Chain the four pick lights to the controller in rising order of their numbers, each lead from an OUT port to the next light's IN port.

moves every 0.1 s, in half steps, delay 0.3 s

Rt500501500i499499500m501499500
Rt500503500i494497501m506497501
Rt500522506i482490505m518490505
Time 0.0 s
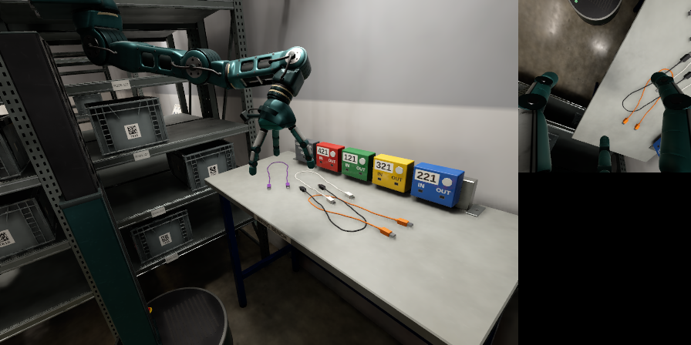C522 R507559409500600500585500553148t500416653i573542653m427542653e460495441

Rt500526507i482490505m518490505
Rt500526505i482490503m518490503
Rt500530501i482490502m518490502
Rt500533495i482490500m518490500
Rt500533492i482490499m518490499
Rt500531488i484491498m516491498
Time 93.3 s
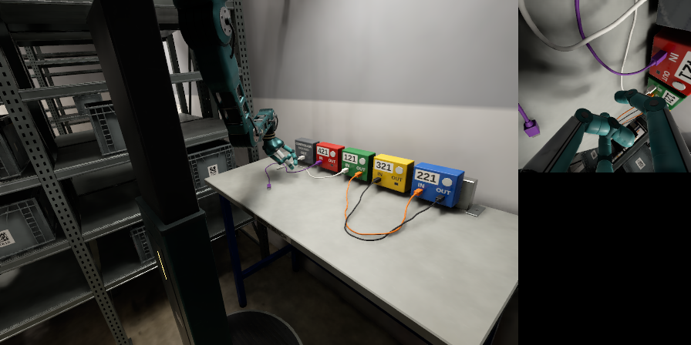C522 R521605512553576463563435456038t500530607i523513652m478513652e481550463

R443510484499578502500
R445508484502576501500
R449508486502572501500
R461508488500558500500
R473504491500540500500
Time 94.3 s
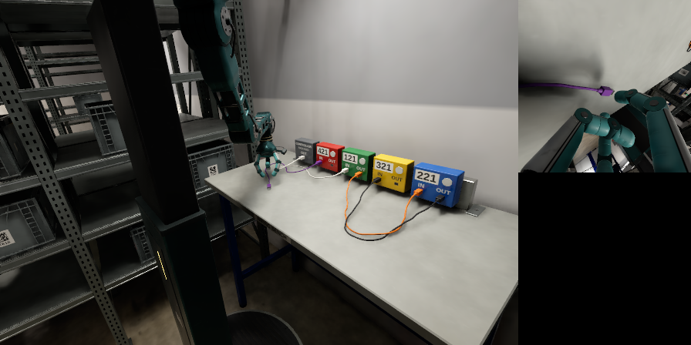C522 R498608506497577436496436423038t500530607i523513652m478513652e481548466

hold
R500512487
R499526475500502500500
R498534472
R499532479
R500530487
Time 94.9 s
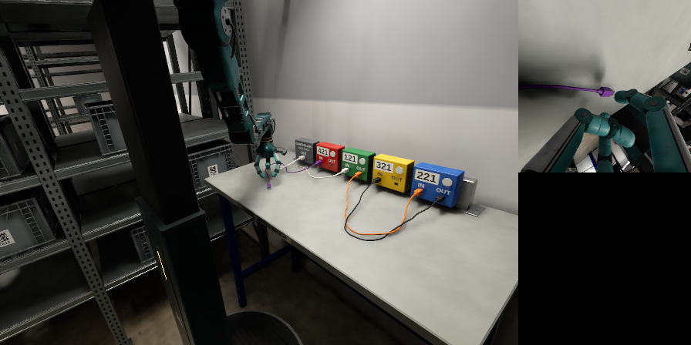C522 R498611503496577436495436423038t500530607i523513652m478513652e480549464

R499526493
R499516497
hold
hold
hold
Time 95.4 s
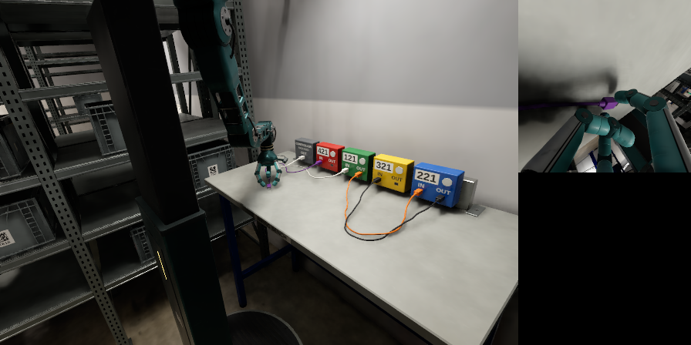C522 R498618500496577436495436424038t500530607i523513652m478513652e480551462

Ri492496501m508495500
Ri487492496m514492495
Ri485491492m515491492
Ri485491492m515491492
Ri485491491m515492491
Rm515492491
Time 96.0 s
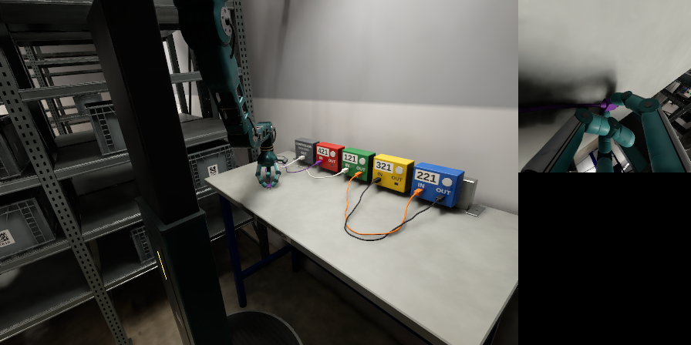C522 R498618500496577436495436423025t500529607i514508650m486508650e480551462

hold
hold
Rt500500499
Rt500500498
hold
hold
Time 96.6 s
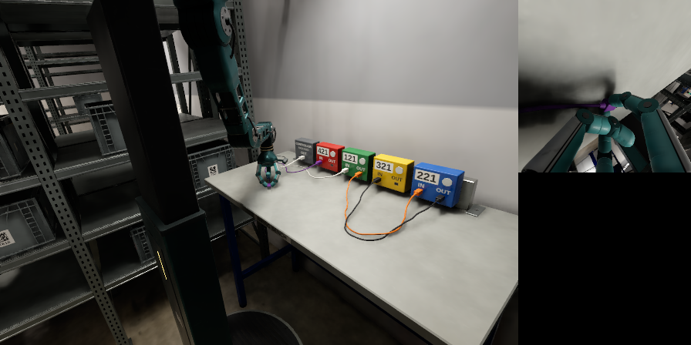C522 R498618500496577436495436423024t500529606i514508650m487507649e480551462

R505470498500498500500
R515442492500490500500
R547440472500470500500
R578458449500448500500
R599474435499434502500
R608488430497428501500
R613494428498426499500
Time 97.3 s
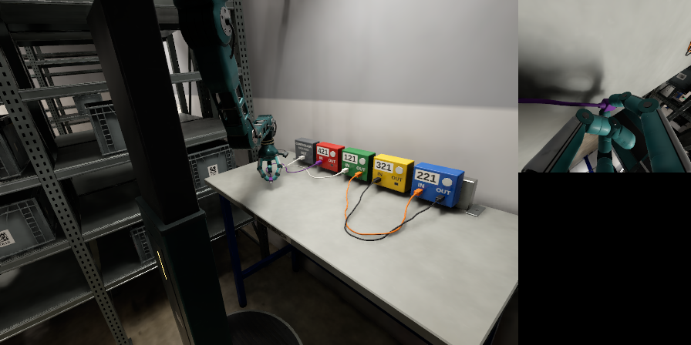C522 R505608497505577437506436423024t500529605i514508650m487507649e480553456

R613496428498424499500
R611496427498424499500
R613496428499424497500
R613496428499424497500
R614496426498424499500
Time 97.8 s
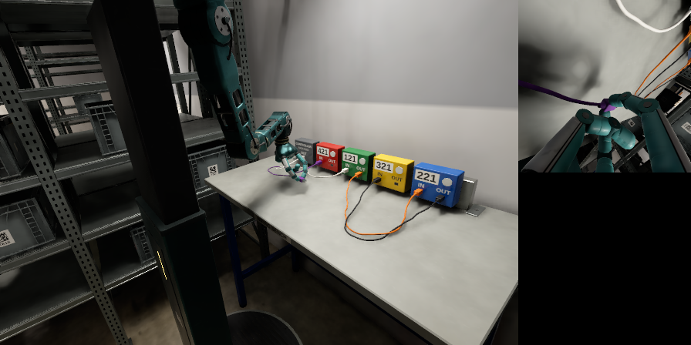C522 R534605479542577453552437442024t500529605i514508650m487507649e480556442

R616494427498424499500
R616494427498424499500
R617496428498426499500
R618496426500426500500
R617494428500426500500
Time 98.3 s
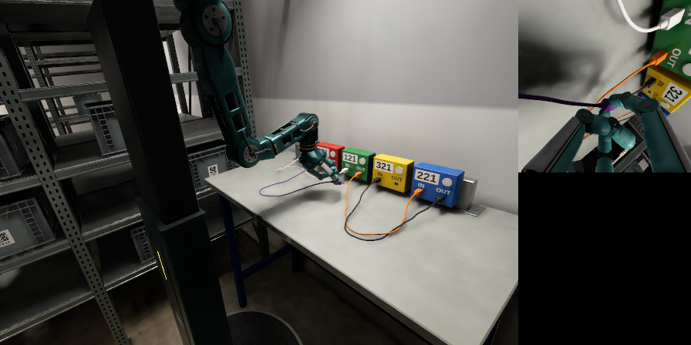C522 R564604461563577490576436487024t500529605i514508650m487507649e485557435

R611494432499430497500
R589494445499444497500
R561496461498460499500
R531496482498480499500
R509498495
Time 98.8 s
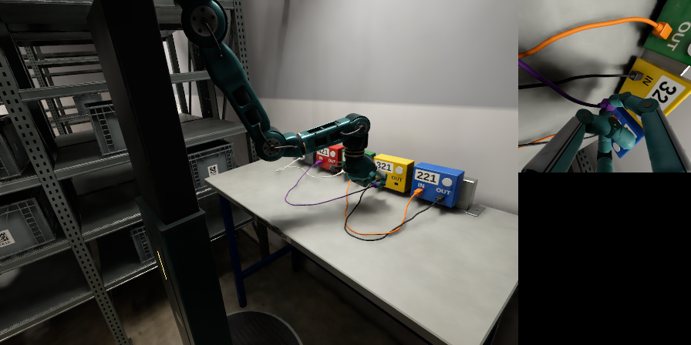C522 R591603446558577527570436531024t500529605i514508650m487507649e504551430

hold
hold
hold
hold
R502510514500496500500
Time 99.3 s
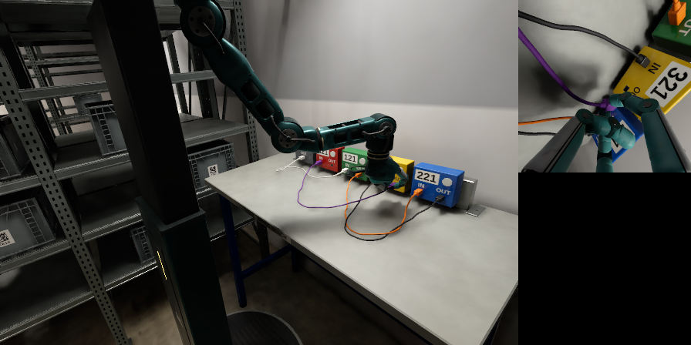C522 R599602441553577537563436544024t500529605i514508650m487507649e514546428

R504520529500492500500
R506524534500492500500
R510520529500494500500
R513512524
R514506518500498500500
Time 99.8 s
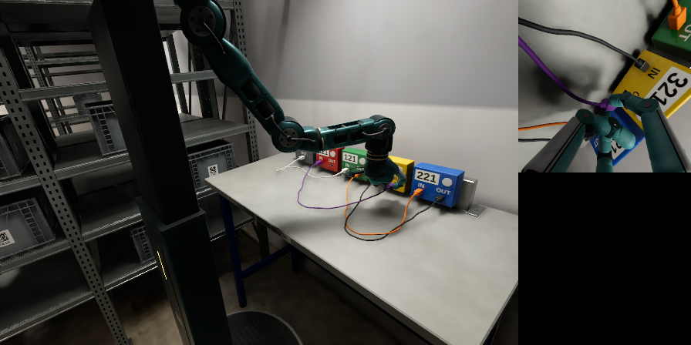C522 R599605444551577538561436546024t500529605i514508650m487507649e515545429

R514502513
R514500511
R514500511
R514500509
R508500506
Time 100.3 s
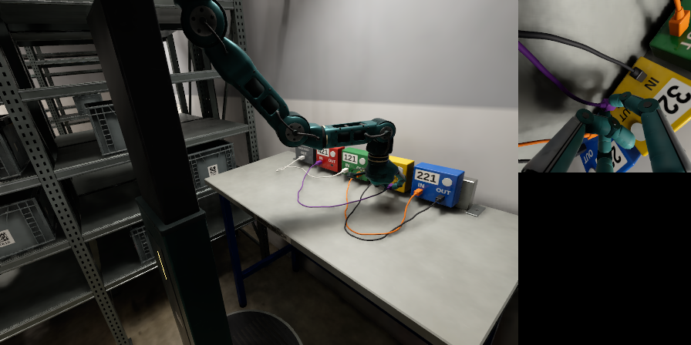C522 R603608450550577540560436547024t500529605i514508650m487507649e520542431

hold
hold
hold
R514500511
R523500516
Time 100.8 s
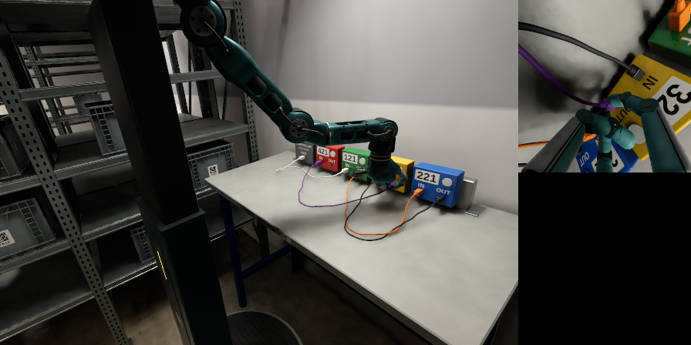C522 R604608451550577540561436547024t500529605i514508650m488507649e522541432

R526500519
R528498520t500500502i488493494
R526500519t500500499
Rt500499498
R514498511
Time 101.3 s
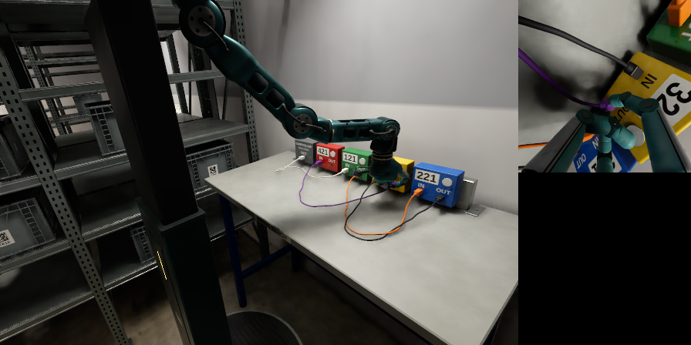C522 R607608452550577539561436547023t500529605i514508650m488507648e526537433

R504498506
R497498501t500500501m511494494
R491498496
hold
hold
